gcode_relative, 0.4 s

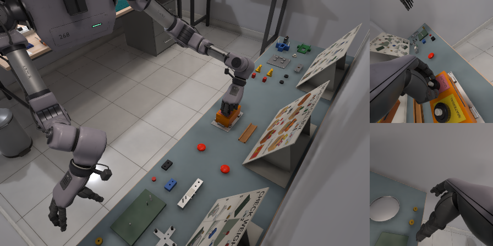R 562 -288 1039, 11 -1 -99, 4 -100 2, 96, tips 15 -12 123, 26 105 124, 5 106 125, -16 106 122, -40 102 103. L 424 451 884, 2 0 -100, -31 95 0, 24, tips 15 -28 124, 22 -67 125, 5 -66 125, -12 -43 56, -28 -40 51. Base. Camera 988 -228 1720, -55 41 -73, 62 79 -2

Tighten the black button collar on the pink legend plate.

T2 G91 G1 X-0.3 Y0.7 Z0.2 A-0.1 B-0.5 C-26.6 S24.5
T2 M100 (thumb) -1.4 20.2 6.0
T2 M100 (index) 1.0 -11.4 2.9
T2 M100 (middle) 0.0 -10.4 3.4
